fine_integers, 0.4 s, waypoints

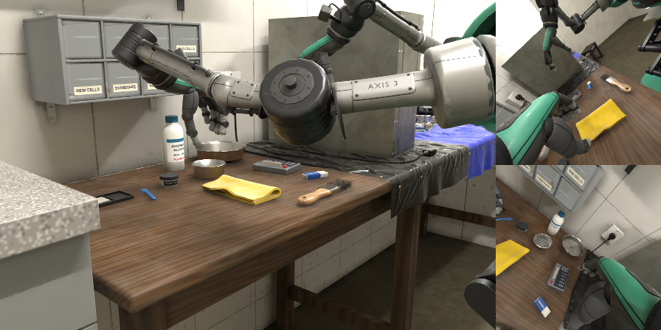R 596 -25 204, 0 0 -100, 100 0 0, 96, tips 15 -12 123, 21 106 124, 4 106 125, -13 107 122, -28 104 102. L 639 269 141, -1 -21 -98, 8 97 -21, 47, tips 15 -16 125, 21 -78 126, 4 -78 125, -13 -78 121, -27 -81 109. Camera -38 882 295, 66 -71 -23, -73 -68 -1
59575,-2464,20359,-22213,-22205,16,9600,1492,-1201,12307,2112,10563,12425,393,10631,12533,-1256,10666,12163,-2815,10435,10224,63883,26932,14076,-1242,-31175,3346,4708,1501,-1595,12487,2060,-7806,12561,368,-7800,12523,-1263,-7820,12144,-2731,-8061,10923

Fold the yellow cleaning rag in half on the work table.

done
